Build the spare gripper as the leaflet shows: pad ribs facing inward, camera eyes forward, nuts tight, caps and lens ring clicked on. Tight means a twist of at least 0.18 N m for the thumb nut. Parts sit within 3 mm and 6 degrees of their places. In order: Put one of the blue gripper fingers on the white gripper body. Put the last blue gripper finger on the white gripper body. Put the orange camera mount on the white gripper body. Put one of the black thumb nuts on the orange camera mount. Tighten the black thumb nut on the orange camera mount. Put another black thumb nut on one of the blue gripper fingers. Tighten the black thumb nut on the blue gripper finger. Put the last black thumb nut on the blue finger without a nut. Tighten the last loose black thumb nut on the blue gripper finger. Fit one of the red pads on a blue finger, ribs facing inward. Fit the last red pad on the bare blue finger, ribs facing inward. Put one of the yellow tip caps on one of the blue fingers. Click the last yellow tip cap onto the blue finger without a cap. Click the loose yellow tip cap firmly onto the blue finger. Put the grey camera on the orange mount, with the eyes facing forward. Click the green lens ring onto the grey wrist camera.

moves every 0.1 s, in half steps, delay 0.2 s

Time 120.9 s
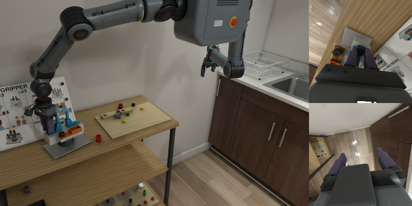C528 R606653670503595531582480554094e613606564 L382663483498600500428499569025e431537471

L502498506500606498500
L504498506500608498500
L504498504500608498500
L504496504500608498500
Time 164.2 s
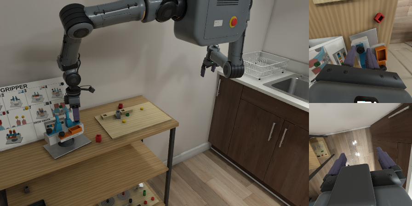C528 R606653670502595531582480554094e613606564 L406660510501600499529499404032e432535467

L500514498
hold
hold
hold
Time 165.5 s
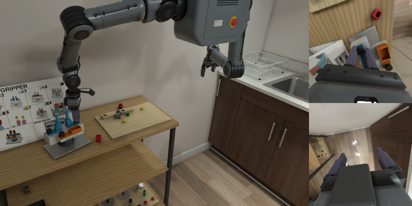C528 R606653670502595531582480554094e613606564 L406663510501600498500498400025e432536468

L500500500500606500500
L500500500500606500500
L500500500500606500500
L500500498500606500500
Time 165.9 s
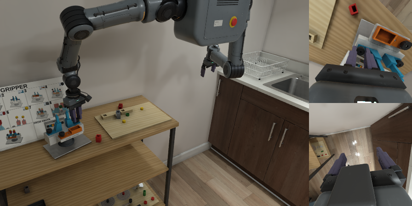C528 R606652670502595531582480554094e613606564 L407663510500600498428499431025e432536468

L498500498500606500500
L498500498500606500500
L498500498500606500500
L498500498500606500500
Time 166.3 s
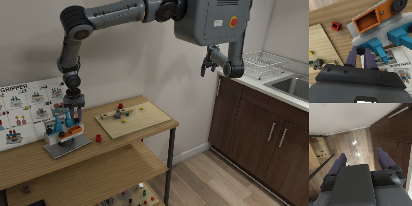C528 R606652670503595531582480554094e613606564 L407663509499600499400499506025e432536468

L498500500500606500500
L498500500500606500500
L498500500500606500500
L498500500500606500500
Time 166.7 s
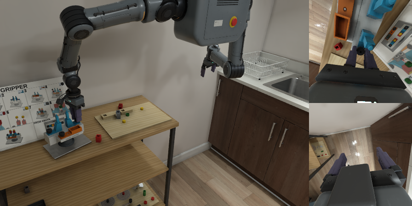C528 R606653670503595531582480554094e613606564 L407663508499600500444499583025e432536468

L498500500502606500500
L498500500502606500500
L498500500500606502500
L498500500500606502500
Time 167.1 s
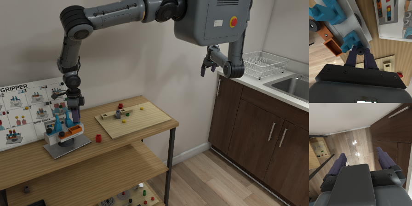C528 R606653670503595531582480554094e613606564 L407663508500600501513499599025e432536468

L498500500500606500500
L498500500500606500500
L500500500502606500500
L500500500502606500500e496494504
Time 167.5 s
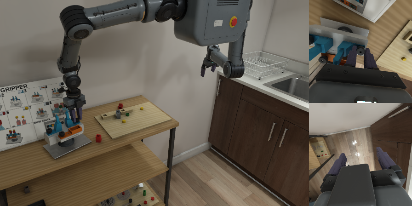C528 R606652670503595531582480554094e613606564 L406663508501600501587499550025e432536468

L500500500500606500500
L500500500500606500500
L500500500500604500500
L500500500500588500500
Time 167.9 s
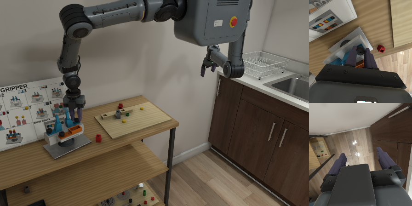C528 R606653670502595531582480554094e613606564 L405663509502600501598499480025e431535469

L500500500500568500515
L500500500500538500507
hold
hold
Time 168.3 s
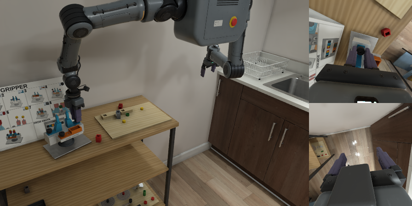C528 R606652670502595531582480554094e613606564 L406663510502600500570499428025e431535469

hold
hold
L500498500
L500492500
L500486500500496500500
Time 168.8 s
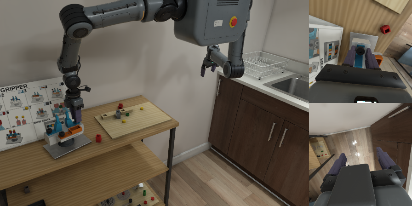C528 R606653670502595531582480554094e613606564 L406663510502600500568499427032e431535469

L500486500500472500500
L500490500500444500500
L500496500500420500500
L500500500500404500500
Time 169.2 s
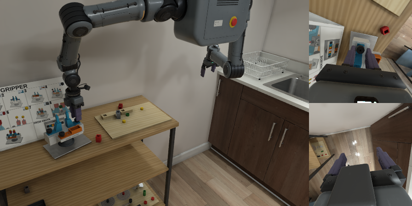C528 R606653670502595531582480554094e613606564 L405660510502600500579499438032e432533468

L500502500500396500500
L500502500500394500500
L500500500500394500500
L500498500500394500500
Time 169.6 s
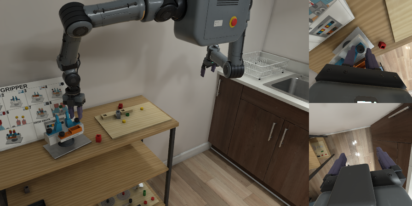C528 R606653670502595531582480554094e613606564 L405660509501600501600499508032e432534468

L500500500500394500500
L500500502500394500500
L500500500500394500500
L500498500500394500500
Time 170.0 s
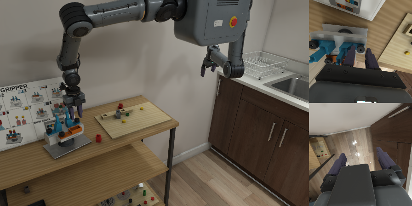C528 R606653670502595531582480554094e613606564 L406660508500600502554499584032e432534467

L500500500500394500500
L500500500500394500500
L500500500500394500500
L500500498500394500500
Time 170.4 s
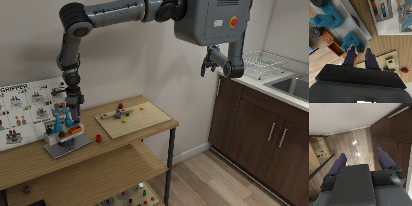C528 R606653670502595531582480554094e613606564 L407660508499600501485498599032e432534467

L500500500500394500500
L500500502500396500500
L500500500500412498500
L500500500500432498500
